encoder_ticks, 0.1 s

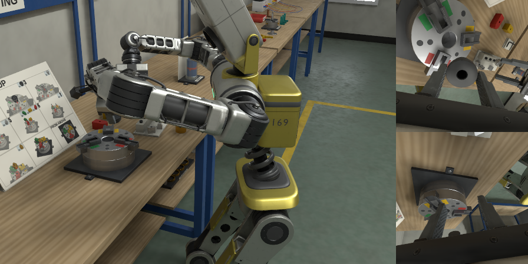R joints 74 78 -63 108 -59 88 -64, 372 -276 162, -6 55 -84, -99 -11 0, 54. L joints 113 21 -104 97 127 -49 62, 413 -78 193, -4 -59 -81, -4 -80 59, 52. Torso joints 395. Base. Camera 210 1190 725, -4 -90 -43, -100 4 2
2892,2937,1334,3276,1377,3050,1314,54,3331,2288,861,3154,3496,1492,2750,52,395,0,0,2048

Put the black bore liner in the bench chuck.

2893,2978,1328,3298,1269,3107,1283,48,3362,2149,826,3027,3491,1365,2756,41,395,0,0,2048
